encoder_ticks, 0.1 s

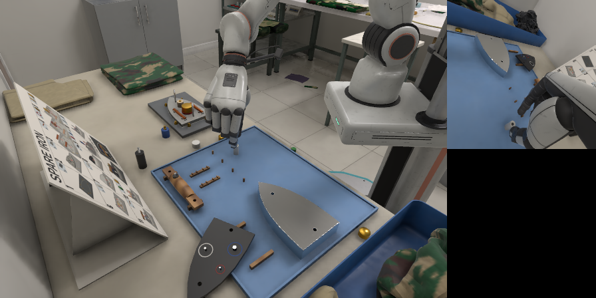R joints -12 17 120 42 50 -123, 502 230 70, 0 0 -100, 17 99 0, 14, tips 21 42 176, 22 92 178, 9 62 105, -14 58 93, -30 56 85. Torso joints 466. Base. Camera 475 902 551, 7 -79 -61, -100 -8 -2
1910,2239,3411,2529,2613,650,14,21,42,176,22,92,178,9,62,105,-14,58,93,-30,56,85,466,0,0,2048

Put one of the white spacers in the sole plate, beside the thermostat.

1910,2241,3414,2534,2610,644,10,21,46,175,22,88,177,9,62,104,-14,58,93,-30,56,84,466,0,0,2048
